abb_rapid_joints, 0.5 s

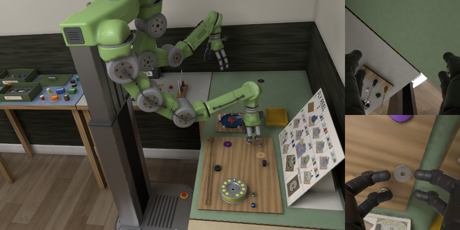R joints -26 25 9 67 135 127 54, 535 24 37, 0 0 -100, -29 96 0, 33, tips 18 -24 131, 18 24 131, -18 25 131, -18 -24 131. L joints 49 -27 90 52 116 153 -158, 333 486 179, 0 0 -100, 70 -71 0, 126, tips 18 74 147, 18 -74 147, -18 -74 147, -18 74 147. Torso joints 746. Base. Camera 538 -1178 1041, -24 78 -58, 97 21 -12
T_ROB_R: MoveAbsJ [-25.8,25.4,9.2,67.2,135.0,127.0,54.0], vmax, fine, tool0;
T_ROB_R: g_MoveTo 32.7;
T_ROB_R: Set_thumb [18.3,-24.3,130.7];
T_ROB_R: Set_index [18.4,24.4,131.2];
T_ROB_R: Set_middle [-18.4,24.8,131.3];
T_ROB_R: Set_ring [-18.4,-24.2,131.0];
T_ROB_L: MoveAbsJ [48.9,-27.4,89.9,52.1,116.0,152.8,-158.4], vmax, fine, tool0;
T_ROB_L: g_MoveTo 126.1;
T_ROB_L: Set_thumb [18.4,74.0,146.6];
T_ROB_L: Set_index [18.4,-74.1,146.5];
T_ROB_L: Set_middle [-18.4,-74.1,146.5];
T_ROB_L: Set_ring [-18.4,74.1,146.5];
Set_torso [745.5];
Set_base [0.0,0.0,0.0];

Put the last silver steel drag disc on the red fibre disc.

T_ROB_R: MoveAbsJ [-26.0,26.3,6.0,64.9,139.2,120.0,58.3], vmax, fine, tool0;
T_ROB_R: g_MoveTo 32.8;
T_ROB_R: Set_thumb [18.3,-24.4,130.7];
T_ROB_R: Set_index [18.4,24.5,131.1];
T_ROB_R: Set_middle [-18.4,25.0,131.2];
T_ROB_R: Set_ring [-18.4,-24.3,130.9];
Set_base [0.2,0.1,0.0];
